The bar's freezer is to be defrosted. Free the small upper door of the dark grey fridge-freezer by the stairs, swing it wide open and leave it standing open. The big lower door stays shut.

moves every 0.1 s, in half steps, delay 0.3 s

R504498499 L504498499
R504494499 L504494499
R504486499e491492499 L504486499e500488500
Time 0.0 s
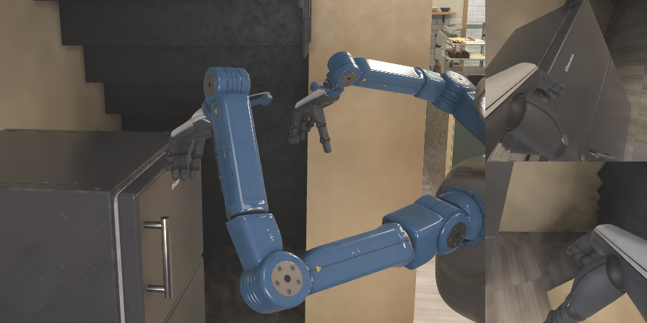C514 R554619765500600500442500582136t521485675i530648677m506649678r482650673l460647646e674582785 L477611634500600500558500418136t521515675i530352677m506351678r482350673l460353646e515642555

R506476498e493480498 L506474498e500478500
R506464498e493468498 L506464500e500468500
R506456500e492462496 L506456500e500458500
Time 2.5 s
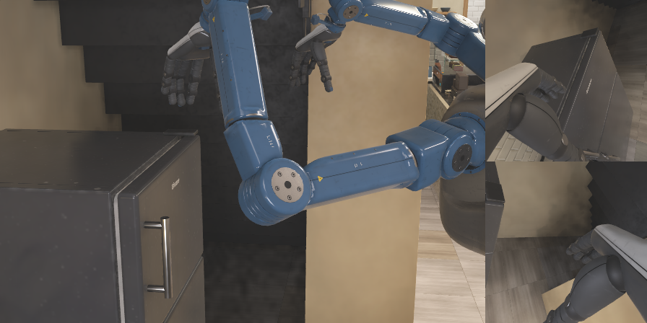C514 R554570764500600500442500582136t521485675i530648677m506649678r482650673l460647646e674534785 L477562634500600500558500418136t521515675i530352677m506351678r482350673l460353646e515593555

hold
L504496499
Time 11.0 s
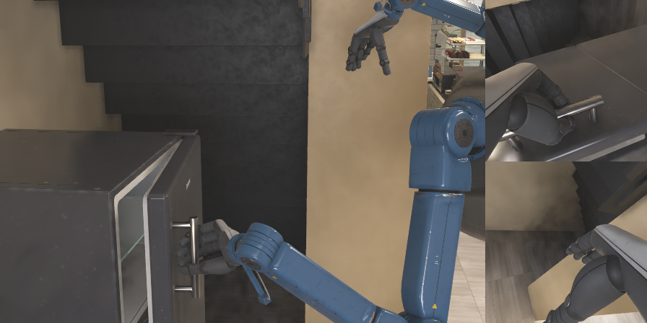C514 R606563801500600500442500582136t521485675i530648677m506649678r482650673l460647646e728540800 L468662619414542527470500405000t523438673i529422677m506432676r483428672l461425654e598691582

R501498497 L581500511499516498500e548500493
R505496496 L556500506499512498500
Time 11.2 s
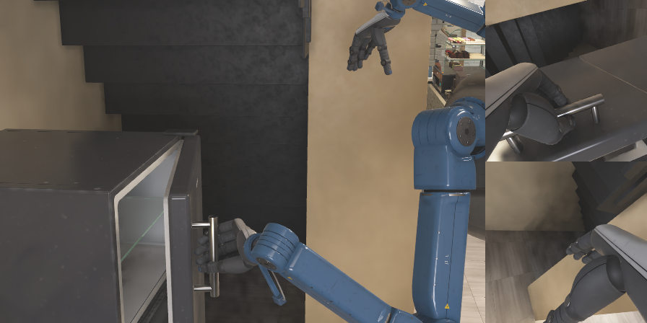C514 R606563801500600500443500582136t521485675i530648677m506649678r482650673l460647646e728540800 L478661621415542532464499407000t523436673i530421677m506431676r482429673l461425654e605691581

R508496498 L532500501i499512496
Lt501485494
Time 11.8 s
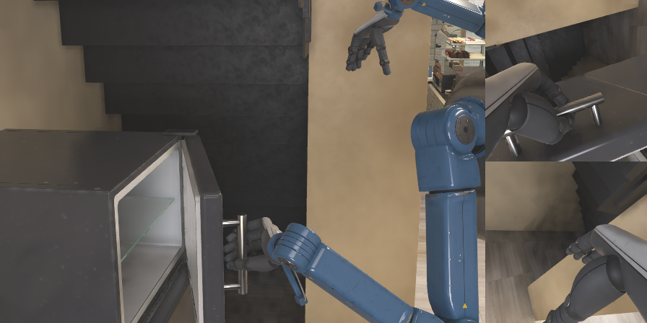C514 R606563801500600500442500582136t521485675i530648677m506649678r482650673l460647646e727539800 L492661624419542540456500410000t523435673i530420678m506432676r482429672l461424654e616692580

L503496495t500501500i500500501m500499500
L503494497i500499500r500499500l500499500
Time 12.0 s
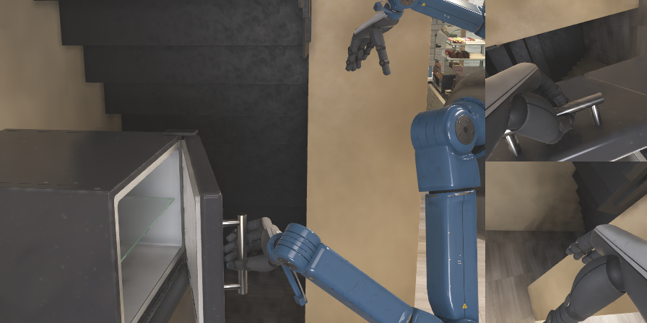C514 R605563801500600500442500582136t521485675i530648677m506649678r482650673l460647646e727539800 L492661624419542540455500410000t523435673i530420678m506432676r482429672l461424654e616692580

L502494499t500501500m500499500
L503494501t500501500i500500499m500499500r500498500l500498500
L504494501t500502500m500498500r500497500l500498500
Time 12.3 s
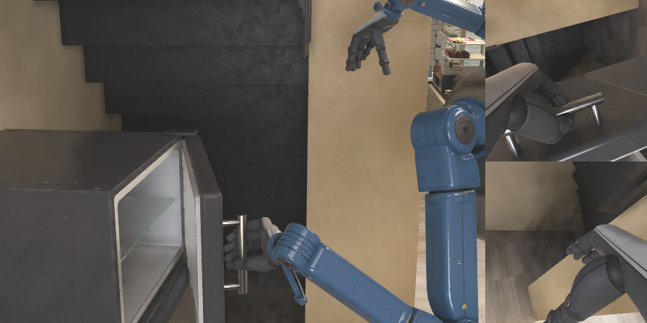C514 R605563801500600500442500582136t521485675i530648677m506649678r482650673l460647646e727539800 L492661624419542540455500410000t523436673i530419678m506431676r482429672l461424654e616692580

L509494501t499507501i500495500m500494500r500494500l500494500
L513494500t498514503i500492500m500484503r500487500l500491500
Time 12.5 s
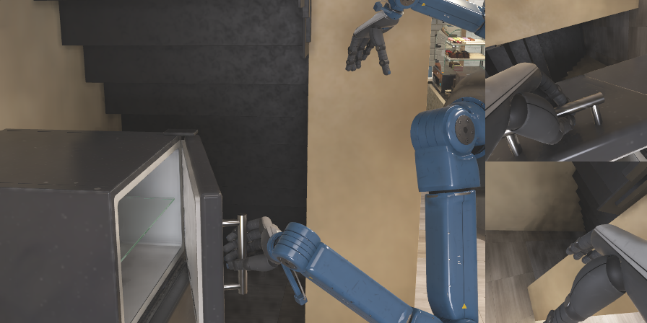C514 R605563801500600500442500582136t521485675i530648677m506649678r482650673l460647646e727540800 L492661624419542540455500411000t524436673i530418678m506430676r483429672l461423654e616691580

L527490492500502500500t498519503i500489500m500487500l501489500
L545482478500504500500t499519502i500489500m500487500r500485500l500489501
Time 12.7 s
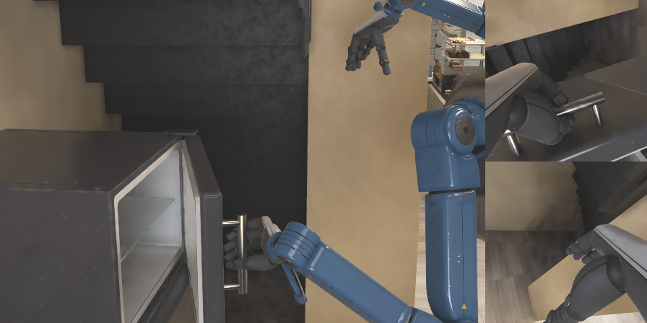C514 R605563801500600500442500582136t521485675i530648677m506649678r482650673l460647646e727539800 L492661624419542541455500411000t524437673i530418678m506430676r483427672l461422654e616691580

R505498496 L562472470499506498500t499517501i500489500m500486500r500489500l500487501
L566462471499508496500t500515501i500489500m500484501r500488500l499487501
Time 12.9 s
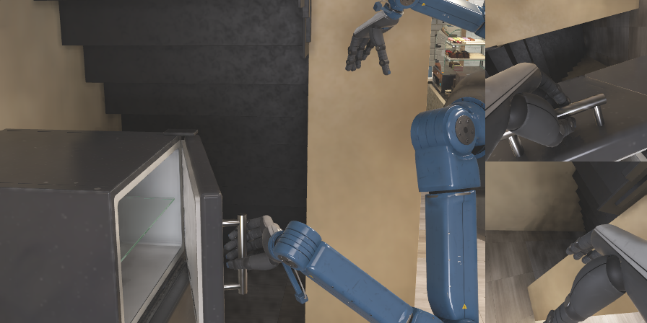C514 R605563801500600500442500582136t521485675i530648677m506649678r482650673l460647646e727540800 L493660624419542541455500411003t523443674i530414678m506423677r483422672l461417654e616691580

L557442476496510493500t500513501i500489500m500484501r500487500l500486500e489480451
L545416484495514489500t500512500i500489500m500487500r500486500l499486500e445470429
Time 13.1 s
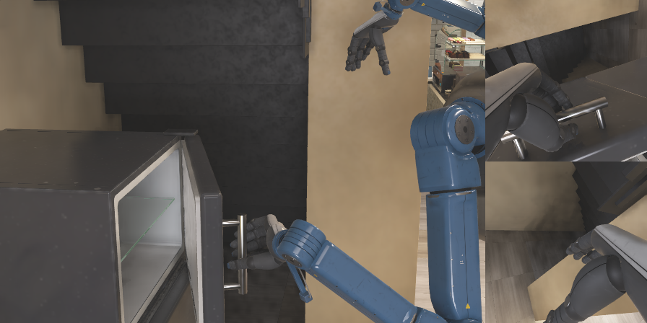C514 R605563801500600500442500582136t521485675i530648677m506649678r482650673l460647646e727540800 L497659623420543542454500411023t522456676i530407678m506415677r482413672l462410655e619691578

L532394490491516486500t500512500i500489500m500488500r500486500l500487499e404454406
L521384493488518483500t500512500i500489500m500489500r500487500l499488500
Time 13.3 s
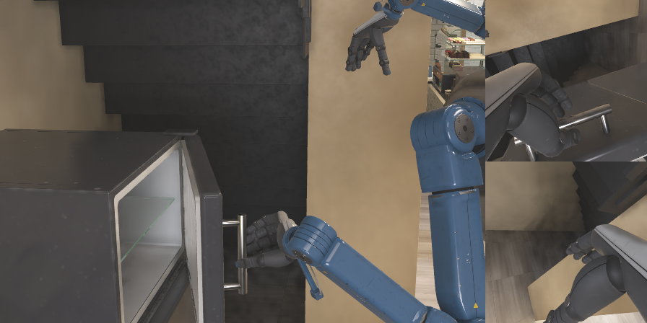C514 R605563801500600500442500582136t521485675i530648677m506649678r482650673l460647646e728540800 L504656620421544543452500412042t521465676i530400678m506404678r482406672l462401656e622689575

L510384499488518483500t500512500i500489500m500489500r500488500l500490500
L502388506489518485500t500511500i500489500m500489500r500488500l500490500
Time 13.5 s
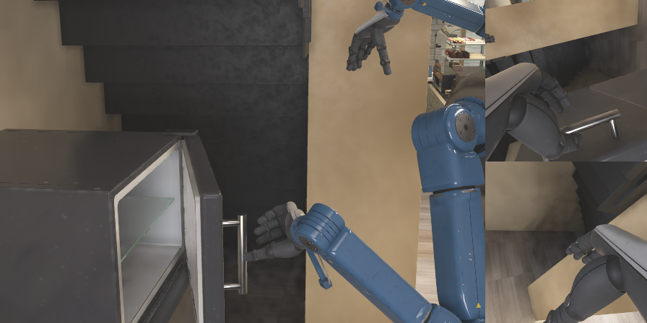C514 R606563801500600500442500582136t521485675i530648677m506649678r482650673l460647646e728539800 L509648618424547546448500414058t521473677i530393678m506395678r482397672l461392656e618687568

L496394516490518486500t500511500i500489500m500489500r500489500l501492499
L490398530490518488500t500511500i500489500m500489500r500489500l501494499
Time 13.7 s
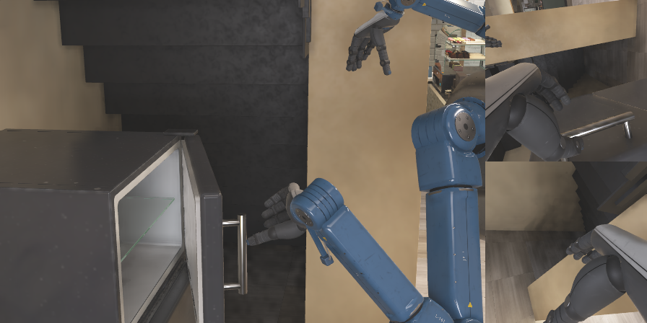C514 R606563801500600500442500582136t521485675i530648677m506649678r482650673l460647646e727540800 L512637618430553548443500418072t521480677i530386678m506388678r482388672l461384655e607681558

L484402545490516488500t500512500i500489500m500489500r500489500l500492497e353410472
L473410556490516488500t500512500i500489500m500489500r500489500l499490496e353406491
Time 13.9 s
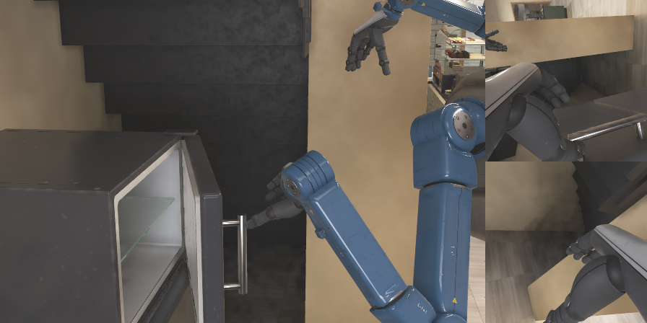C514 R605563801500600500442500582136t521485675i530648677m506649678r482650673l460647646e727540800 L512627618436559550438500421086t521487677i530379678m506381678r482381672l461377655e594672548

L465420563488518489500t500511500i500489500m500489500r500489500l499490496
L452440574486522490500t500510500i500494501m500489500r500490500l500491496
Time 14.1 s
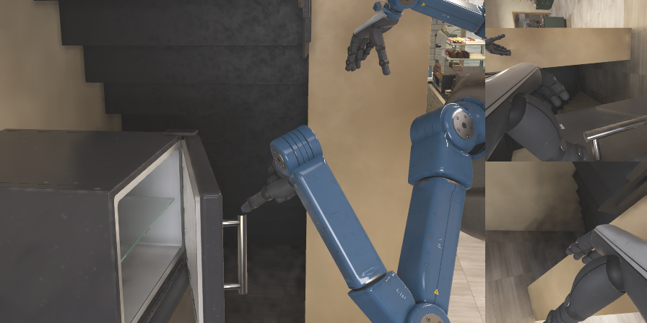C514 R605563800500600500442500582136t521485675i530648677m506649678r482650673l460647646e727540800 L511617621442564551434500425100t521494677i530372678m505374678r482373673l461372654e580663542

L441458581486522488500t500510499i500491499m500489500r500491500l500491496
L432472586486522490500m500491500r500492500l499491495e394378508
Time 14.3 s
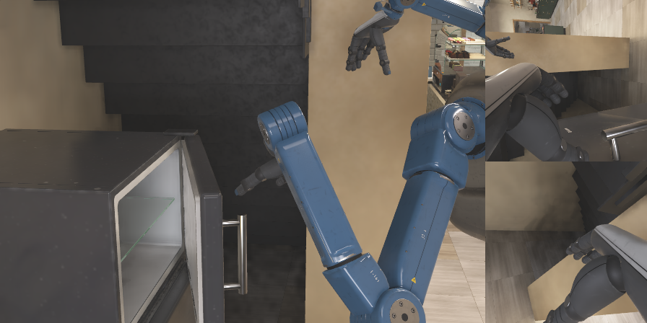C514 R606563800500600500442500582136t521485675i530648677m506649678r482650673l460647646e728540800 L509608626448568552430500429115t521502677i530364678m505367678r482366673l462369654e565654541

L425480584487520491500r500494500l498491495e404374513
L424492584487520493500e414378520
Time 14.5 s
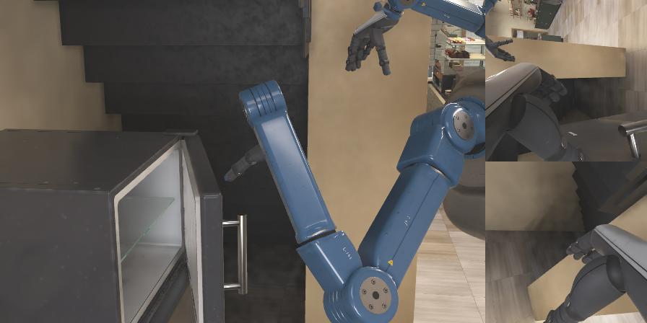C514 R605563801500600500442500582136t521485675i530648677m506649678r482650673l460647646e728540800 L505602633455573551424500434129t521509677i530357678m505360678r482359673l461363651e552642540

L424504584489520493500e422378531
R506498500 L432526580490518495500e435398535
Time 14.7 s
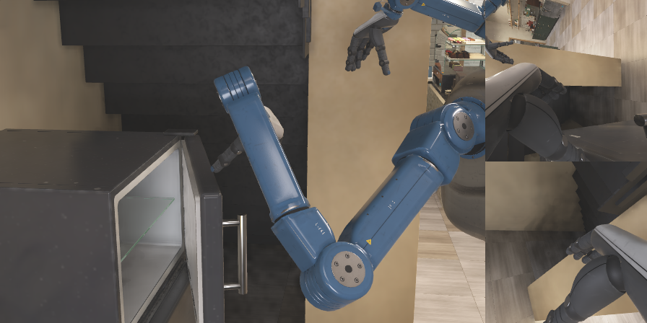C514 R605563801500600500442500582136t521485675i530648677m506649678r482650673l460647646e728540800 L498600642463578550419500441136t521515675i530354678m505353678r482354673l462359649e541630541

L446550569491516499500
L467568548494512502500
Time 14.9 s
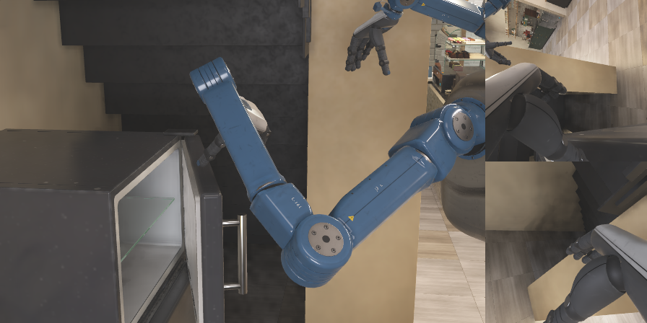C514 R605563800500600500442500582136t521485675i530648677m506649678r482650673l460647646e728540800 L490599650470582549415501447136t521515675i530353678m505351678r482351673l461358648e532617543

L487572527499508503500
L510570512501504502500
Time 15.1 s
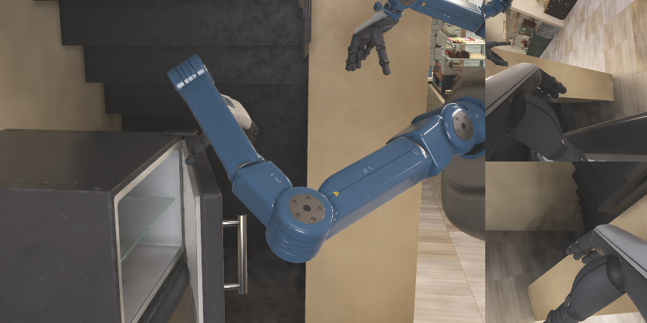C514 R605563801500600500442500582136t521485675i530648677m506649678r482650673l460647646e728539800 L483602658477585547412501453136t521516675i530353678m505351678r482350673l461358648e525606546

L525562507501502502500
L546540513499502498500e506508494
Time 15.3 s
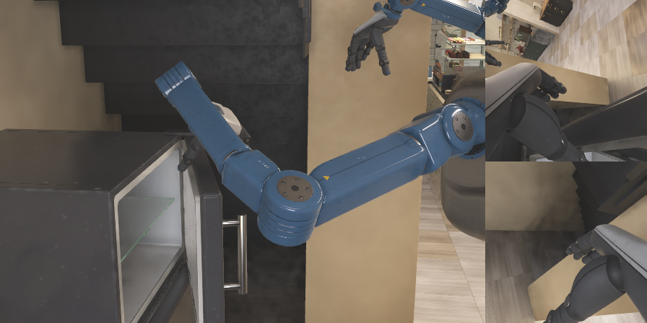C514 R605563801500600500442500582136t521485675i530648677m506649678r482650673l460647646e728540800 L479609664480587545409501458136t521516675i530353678m505351678r482351673l461358648e522600549

L564516524498500494500e501496497
L579498538495496491500t502497501e494482502
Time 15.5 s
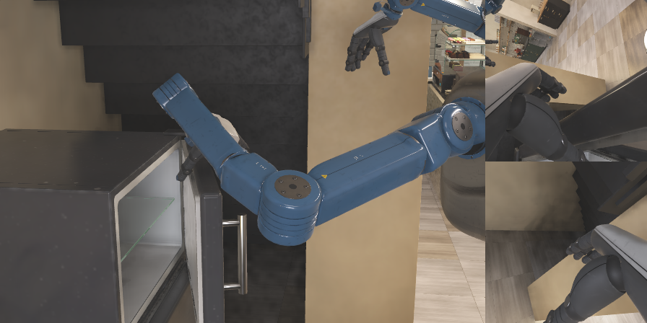C514 R605563801500600500442500582136t521485675i530648677m506649678r482650673l460647646e728539800 L479616666480587545409500459136t521516675i530353678m505351678r482351673l461358648e522601548

L588488548492492488500
L592486555491490484500t501498501
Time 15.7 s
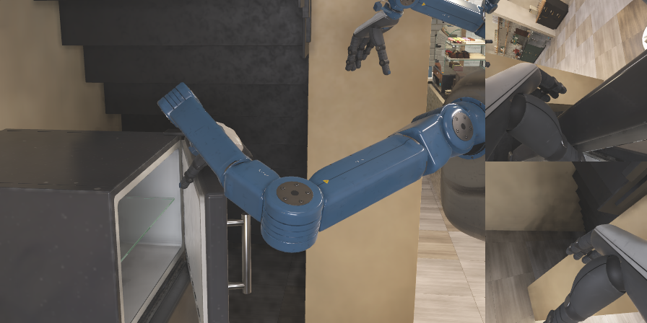C514 R605563800500600500442500582136t521485675i530648677m506649678r482650673l460647646e728539800 L482621667481587545408500460136t520518674i530353678m505351678r482351673l461358648e523603548

L591488558493488483500
L588490561495488483500
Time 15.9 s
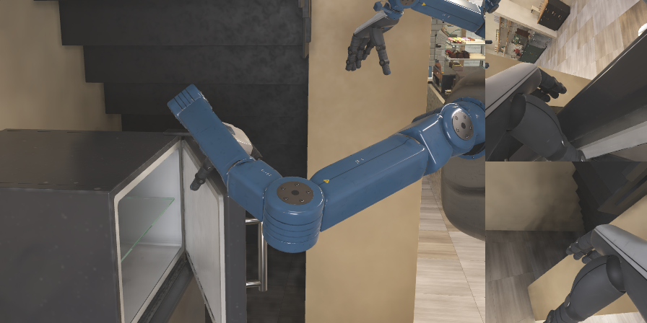C514 R605563800500600500442500582136t521485675i530648677m506649678r482650673l460647646e728540800 L489621670482589543409502459136t521517675i530353678m505351678r482351673l461358648e523603547

L585492564497486482500t500497501
L581490565497486484500t500497501
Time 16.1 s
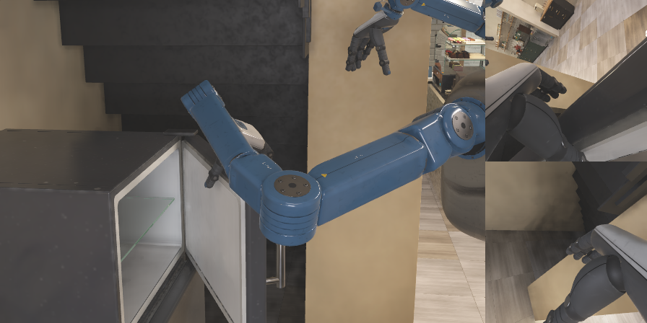C514 R605563801500600500442500582136t521485675i530648677m506649678r482650673l460647646e728540800 L498620675485591538411504455136t522517675i530353678m505351678r482350673l461358648e522599549

L577490566499486484500
L574488569499486484500
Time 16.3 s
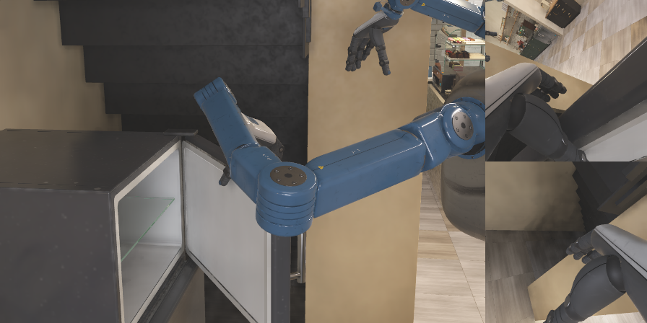C514 R605563801500600500442500582136t521485675i530648677m506649678r482650673l460647646e728540800 L507620681488593535413508451136t522517675i530353678m505351678r482350673l461358648e520595550

L568490571501484483500t499498501
L563490575501484483500e476416545
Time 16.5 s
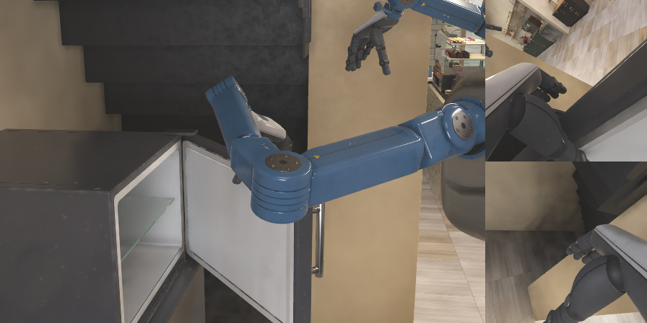C514 R605563800500600500442500582136t521485675i530648677m506649678r482650673l460647646e728539800 L515619688492594532417511446136t522516675i530353678m505351678r482350673l461358648e517589553

L557492577501484483500t498498501e477418553
L552492580502486485500e475424562
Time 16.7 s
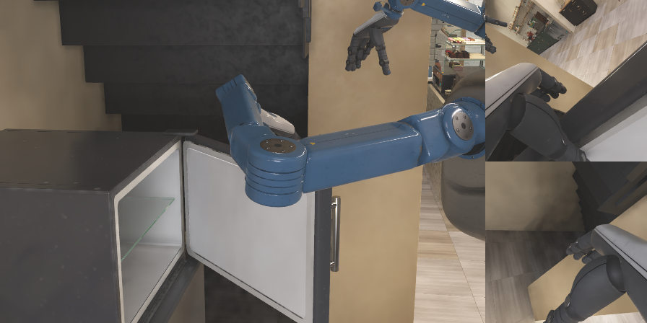C514 R605563800500600500442500582136t521485675i530648677m506649678r482650673l460647646e728539800 L522619694495595530420514441136t523516675i530353678m505351678r482350673l461358648e515581556

L548492581504484486500e479430567
L544492581506484486500
